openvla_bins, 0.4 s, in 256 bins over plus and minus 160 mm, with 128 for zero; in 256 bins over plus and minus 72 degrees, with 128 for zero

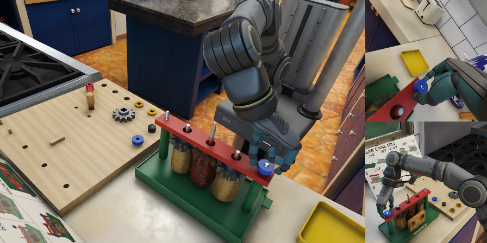R 148 76 436, -11 79 60, 92 31 -24, 18, tips 13 18 105, 13 61 106, 6 36 60. Base. Camera 471, 11 -79 -61

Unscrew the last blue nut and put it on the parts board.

128 128 127 127 134 132 59 128 128 128 128 128 128 128 128 128 128 128 128
